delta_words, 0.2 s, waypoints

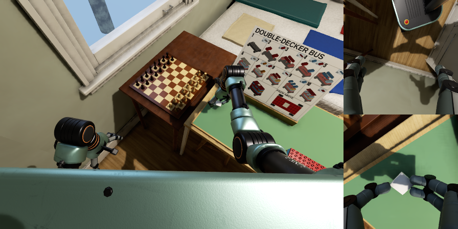R 252 727 441, 0 100 0, 91 0 42, 31, tips 0 -26 129, 12 23 131, -12 23 131. L -253 620 147, 0 100 0, -38 0 -92, 126, tips 0 75 145, 12 -74 147, -12 -74 147. Base. Camera 771, 0 89 46, 100 0 0

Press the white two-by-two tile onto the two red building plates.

R right 4 up 18 near 4 close 15t500505498i500498499m500498499 L right 0 tipaway 0 B500500500
